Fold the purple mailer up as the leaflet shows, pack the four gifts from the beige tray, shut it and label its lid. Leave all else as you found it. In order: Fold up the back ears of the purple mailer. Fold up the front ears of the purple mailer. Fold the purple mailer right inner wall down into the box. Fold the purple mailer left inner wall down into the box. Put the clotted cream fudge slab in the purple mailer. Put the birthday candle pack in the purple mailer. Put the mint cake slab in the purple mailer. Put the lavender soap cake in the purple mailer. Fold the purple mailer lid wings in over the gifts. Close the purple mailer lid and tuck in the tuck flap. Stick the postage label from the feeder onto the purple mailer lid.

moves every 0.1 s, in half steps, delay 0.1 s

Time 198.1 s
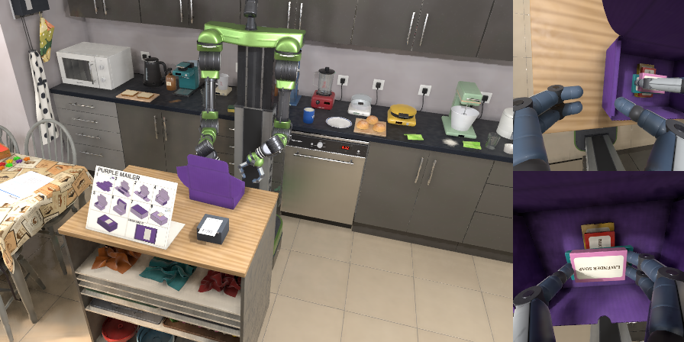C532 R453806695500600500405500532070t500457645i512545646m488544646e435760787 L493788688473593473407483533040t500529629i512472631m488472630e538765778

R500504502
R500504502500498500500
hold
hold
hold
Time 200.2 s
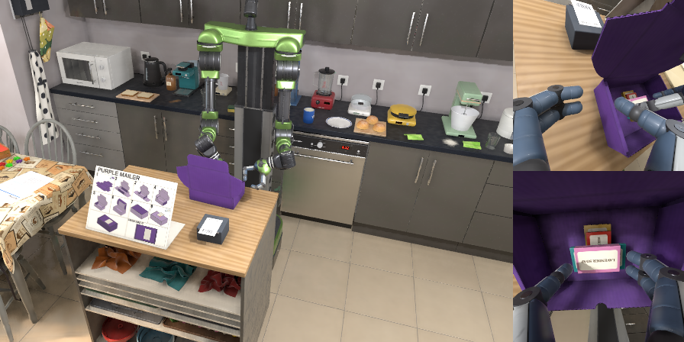C532 R452797695499600496404500530079t500452645i512549646m488548646e434760787 L492784672433559455429468563040t500529629i512472631m488472630e540765773

R412436513432470503500 L498484430449526551500
R401460515427468499500 L497486432451526549500
R399480516423468497500 L499486443461522541500
R397490514422468492500 L498488459471516531500
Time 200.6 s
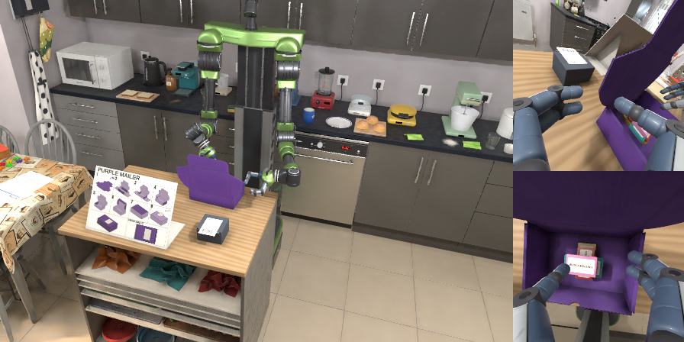C532 R438786696503591460401508512083t500450645i512550646m488549646e432764799 L492781660414523455450471581040t500529629i512472631m488472630e542761758

R398494512423468486500 L499492477482508517500
R396492509424468483500
R395488503425468477500
R393486497424468472500
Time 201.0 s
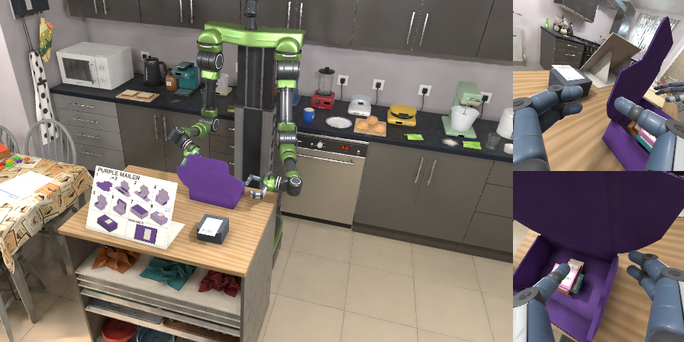C532 R421785696521565427402517487083t500449645i512550646m488549646e431765811 L491779655410509458457474587040t500529629i512472631m488472630e543756747

R389484484427468467500
R389484473431472466500
R404482472445482470500
R427484477460496478500
